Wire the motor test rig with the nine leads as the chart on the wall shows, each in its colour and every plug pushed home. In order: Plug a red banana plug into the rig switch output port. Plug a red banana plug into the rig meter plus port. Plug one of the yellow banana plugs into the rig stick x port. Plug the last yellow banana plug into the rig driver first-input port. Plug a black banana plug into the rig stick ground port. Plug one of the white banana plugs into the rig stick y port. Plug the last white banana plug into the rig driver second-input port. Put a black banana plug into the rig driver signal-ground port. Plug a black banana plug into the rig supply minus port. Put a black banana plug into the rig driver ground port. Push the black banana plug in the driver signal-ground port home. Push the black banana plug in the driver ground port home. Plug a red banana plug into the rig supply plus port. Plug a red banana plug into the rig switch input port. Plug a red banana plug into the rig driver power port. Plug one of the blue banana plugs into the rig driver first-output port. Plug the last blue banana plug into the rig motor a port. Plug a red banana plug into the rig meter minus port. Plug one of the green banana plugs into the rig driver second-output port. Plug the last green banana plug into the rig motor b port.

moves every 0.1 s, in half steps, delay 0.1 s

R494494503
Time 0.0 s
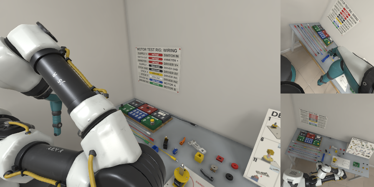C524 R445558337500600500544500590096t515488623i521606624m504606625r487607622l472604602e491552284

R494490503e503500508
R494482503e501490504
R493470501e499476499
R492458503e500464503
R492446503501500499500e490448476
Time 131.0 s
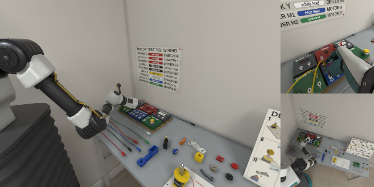C524 R480624475504575565600500495002t515533624i516555625m506544565r490542558l478541552e442583366

hold
hold
Ri500495498m500499501r500500501l500500501
R500500500t501506499i501493498
R504510499501498502500t501506498r499500500
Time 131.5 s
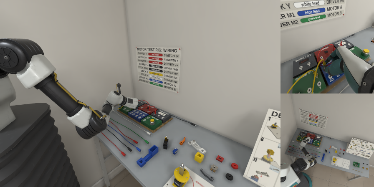C524 R480624475504576565600499495001t516533625i516555626m506544567r490542560l479540554e442583366

R504518499m500500499r500500499l500500499
R503520497
R499516498
R497512500
R497508500
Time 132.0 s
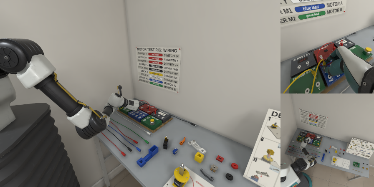C524 R481628475502575566600500496001t516533624i517555626m506544567r490542560l478540554e442583366

R497508500
R499506498
hold
Rt501508498i501493497m500501499r500500499
Rt500509498i501491497r500501498l500501499
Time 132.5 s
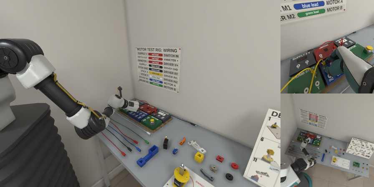C524 R481630475502575566600500496001t516534624i517555626m506544567r490542560l478540554e441584366

Rt499510497i501489496m500501498l500501498
Rt500512496i502487495m500500498r499501498
R497504500t501521492i504478490m500500499
R497508500t502530487i506470484
R497512500t503530487m500500499
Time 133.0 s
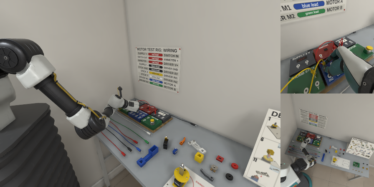C524 R481630475502575566600500496000t516534624i517554626m506545564r490543557l478541552e441584366

R497516500r500500499
R499520498i506470484l500500499
R497520500m500500499
R497524500
R497526500
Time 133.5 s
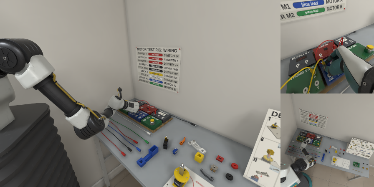C524 R481631475503574567600500496000t517535624i516553625m506545563r490542556l478541551e440584367

hold
hold
hold
Rt502522490i505478487
Ri505476487
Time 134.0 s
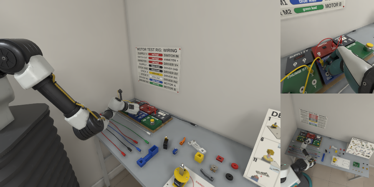C524 R481634474503575566600500496000t516541622i517548624m506545563r490542556l478541551e439584366

Rt499494502i499505502m500500502r500500502l501500501
R498504507t499493502i499506501m500499504l501500502
R498498501t500490502i499510501m500499507r500498506l501499503
R499496498t500487502i499513500m500498508r500499504l501498506
Rt500487502i499513500m500500505r500499506l500499503
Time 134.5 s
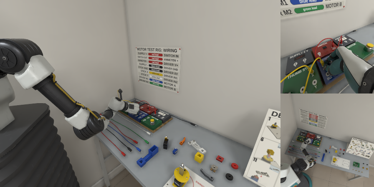C524 R481634474502575566600500496000t515538623i516556625m506544569r490541560l478541554e440584366

R497490505t500490501i499511500m500501503r500499505
R494480512t499493501i499508500m500500502r500499503l500500502
R494478515i499503500m500500502r500500502
Rt499500500i499499500
Rt500502500i500498500l501500501
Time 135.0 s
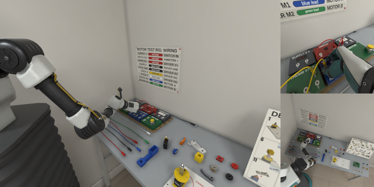C524 R480631476502575566600500496017t515525625i515569625m507543574r490540566l478539558e440584367

Ri500498500l501500501
hold
Rt500501500
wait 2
Rt500506500i500496500
R499496498497500500500
Rt500506500i500495500
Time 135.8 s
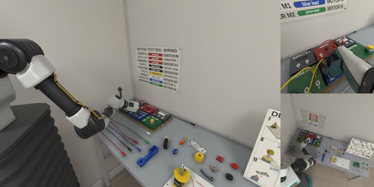C524 R480631476502575566600500496010t515530625i515565625m507543574r490540566l479539559e440584367

Rt500505500i501495500
Rt500505500i501495500
Rt500501499i501495500
Rt500500499i500495500
Rt500503499i500499500
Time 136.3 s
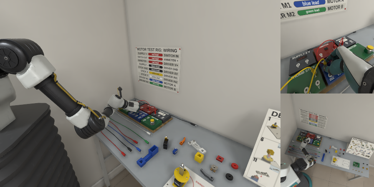C524 R480631476502576565600500496002t515534625i516558626m507544574r490540566l479539559e440584367

Rt501515496i501490496m500500499r500500498l500500499
Rt503526490i504480490m500500497r500500497l500500497
R499500498t504532485i506472485
R499504498t504531486m500500497r500500497l501500498
R499508498m500500497r500500497l501501498
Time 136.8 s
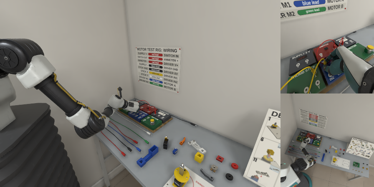C524 R480631476502576565600500496000t515537624i517557625m507544571r490540564l479540556e440584367

R497514497500502500500i505473486m500500497l501501498
R499518496m500500497r500500497l500500498
R499522496m500500497l500500498
R499524498m500500497r500501497l500500498
R499526498
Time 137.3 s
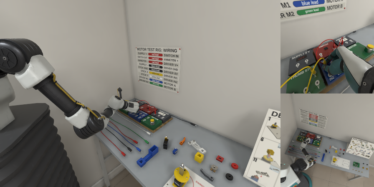C524 R480632476503575566600500496000t518536624i517556625m507544567r490540560l479540553e439584367

Rt500530486m500500497r500501498l500501498
hold
Rt501531486m500501498r500501498
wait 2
R499504498t500528488i504477489r500501500
R500494500t498512495i501491496m500499504r500498502l500500503
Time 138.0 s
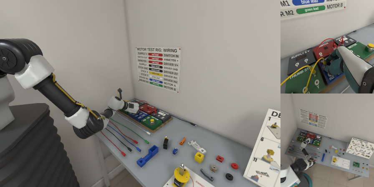C524 R480633476503575566600500496000t518536624i517556624m507545563r490542556l478541551e439584368

R498494501t497495499i499507500m500499509r500499505l501498507
R497492497t498489500i499514501m500499506r500498509
R496478485502500496500t498488500i499515501m500500503l500499503
R491462469505504493500i499509501m499500502l500500502
R467454450507512492500t499497500i499502500l500500502
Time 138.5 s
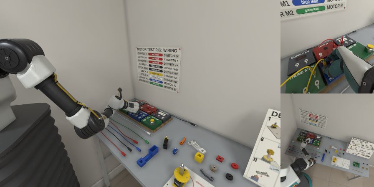C524 R480631475503576565600500495014t515527624i515568625m507544570r490540565l479539557e440584366

R441458437503520495500i500499500m500500502
R419474434500524497500t500501500m500500502
R407492439498526501500m500500502
R403506447498524504500
R407512452498522507500
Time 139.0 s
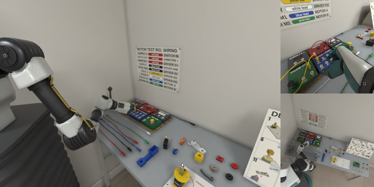C524 R467624461516574565598496480018t515524624i515570625m506543573r490540566l479539559e431588355

R422512460498514507500
R442508470
R469504484
R488500494498500501500
hold
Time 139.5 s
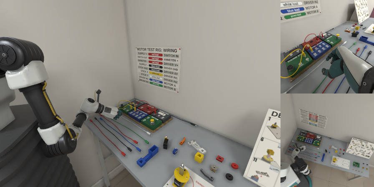C524 R451626452520575563595500470018t515524624i515570625m506543574r490540566l479539559e414592350

R498498501
hold
hold
hold
R503482482499500496500
R511470466495498494500
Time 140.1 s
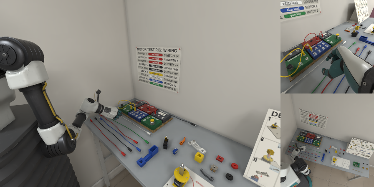C524 R451627452520576562595500470018t515524624i515570625m506543574r490540566l479539559e414592350

R517472451485490491500
R520484448474484490500
R520492445467478488500
R520496451466478489500
R518498452466478489500
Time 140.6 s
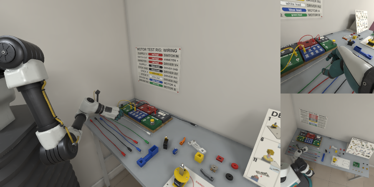C524 R455623439519584550598488482018t515524624i515570625m506543574r490540566l479539559e420589341

R516498453466478489500
R516498453466478489500
R516500453466478489500
R519500454464478490500
R518500455465478492500
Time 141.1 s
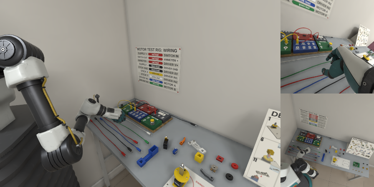C524 R460623427520594528597478506018t515524624i515570625m506543574r490540566l479539559e429585332

R516500456465478492500
R515502455464478490500
R516500456466478489500
R516502456465480492500
R515502457465480492500
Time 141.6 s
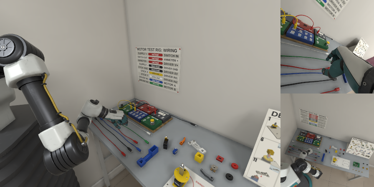C524 R465624414524597503592476531018t515524624i515570625m506543574r490540566l479539559e438579326

R515502457464478493500
R515502457464478493500
R515502455465478495500
R513504456465480495500
R513506456465478495500
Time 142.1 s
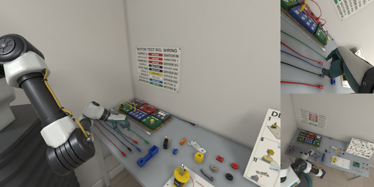C524 R469625402530593480583484553018t515524624i515570625m506543574r490540566l479539559e446572321

R515508455465480495500
R517512451465480495500
R516522456473488499500
R512530464483494501500
R505524481
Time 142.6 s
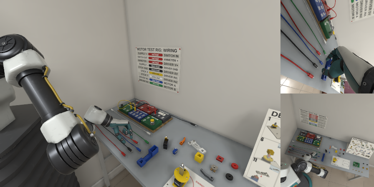C524 R474629390537584461574498567018t515524624i515570625m506543574r490540566l479539559e451565317

R499510493497500500500
hold
hold
hold
hold
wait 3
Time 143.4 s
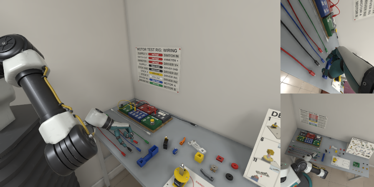C524 R474631388537584459574500567018t515524624i515570625m506543574r490540566l479539559e451565316

R498498504
hold
hold
hold
R498518504488500489500t501504500i500496500
R497538505477500478500
